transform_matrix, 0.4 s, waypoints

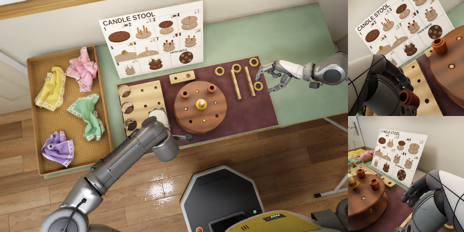R 590 -219 203, -20 54 -82, 94 34 0, 48, tips 13 19 134, 25 83 136, 6 83 135, -11 44 71. L 572 216 161, 1 0 -100, -100 0 -1, 25, tips 15 -27 134, 26 -67 135, 6 -70 136, -11 -47 60. Base. Camera 423 217 1087, 17 -6 -98, -30 -95 0
right matrix: -0.278 0.940 -0.197 0.590 0.770 0.341 0.540 -0.219 0.575 -0.001 -0.818 0.203; gripper: 0.048; thumb: 0.013 0.019 0.134; index: 0.025 0.083 0.136; middle: 0.006 0.083 0.135; ring: -0.011 0.044 0.071
left matrix: -0.001 -1.000 0.005 0.572 -1.000 0.001 0.002 0.216 -0.002 -0.005 -1.000 0.161; gripper: 0.025; thumb: 0.015 -0.027 0.134; index: 0.026 -0.067 0.135; middle: 0.006 -0.070 0.136; ring: -0.011 -0.047 0.060
base: 0.000 0.000 0.000

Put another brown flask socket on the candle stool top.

right matrix: -0.278 0.940 -0.196 0.590 0.769 0.341 0.541 -0.219 0.575 -0.001 -0.818 0.202; index: 0.026 0.084 0.135
left matrix: -0.002 -1.000 0.001 0.542 -1.000 0.002 0.004 0.136 -0.004 -0.001 -1.000 0.182; gripper: 0.010; thumb: 0.014 -0.041 0.131; index: 0.025 -0.062 0.134; middle: 0.006 -0.062 0.133; ring: -0.011 -0.046 0.060
